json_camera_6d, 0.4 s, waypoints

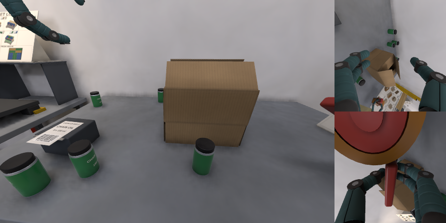R 399 37 218, -1 -15 99, -46 88 13, 16, tips 0 -16 145, 12 18 147, -12 16 146. L -218 -208 256, 36 22 91, 26 -96 13, 86, tips 0 52 146, 12 -51 147, -12 -51 146. Base. Head 0 26. Camera 1069, 0 -90 -44
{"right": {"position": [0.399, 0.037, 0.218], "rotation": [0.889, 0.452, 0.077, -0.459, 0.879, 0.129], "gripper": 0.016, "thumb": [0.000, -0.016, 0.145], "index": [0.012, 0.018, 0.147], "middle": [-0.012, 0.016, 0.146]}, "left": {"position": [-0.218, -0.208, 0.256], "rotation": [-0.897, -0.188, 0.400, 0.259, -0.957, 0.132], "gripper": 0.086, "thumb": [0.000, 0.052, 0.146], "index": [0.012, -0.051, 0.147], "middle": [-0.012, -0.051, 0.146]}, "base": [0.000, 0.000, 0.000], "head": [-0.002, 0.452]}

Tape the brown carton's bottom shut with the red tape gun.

{"right": {"position": [0.399, 0.037, 0.218], "rotation": [0.892, 0.445, 0.073, -0.451, 0.883, 0.130], "gripper": 0.001, "thumb": [0.000, 0.004, 0.136], "index": [0.012, -0.004, 0.137], "middle": [-0.012, 0.001, 0.141]}, "left": {"position": [-0.218, -0.208, 0.256], "rotation": [-0.897, -0.188, 0.401, 0.259, -0.957, 0.131], "gripper": 0.086, "thumb": [0.000, 0.052, 0.146], "index": [0.012, -0.051, 0.147], "middle": [-0.012, -0.051, 0.146]}, "base": [0.027, 0.062, -0.111], "head": [-0.001, 0.452]}
